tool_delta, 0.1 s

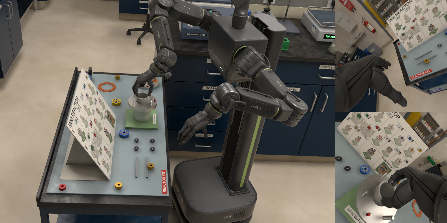R -30 981 1530, -1 100 0, -97 -1 -23, 38, tips 13 14 104, 20 65 105, 5 65 105, -9 34 55, -18 33 50. L 163 879 1107, 0 100 0, 96 0 29, 81, tips 13 10 103, 18 -89 104, 3 -90 105, -11 -90 102, -24 -88 86. Base. Camera 1146, 5 57 82, 100 -8 0

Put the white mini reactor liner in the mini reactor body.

R498500528501499500501t499499501i500500500m500500501r500501500l500500500 L500498500500500500500 B500500500
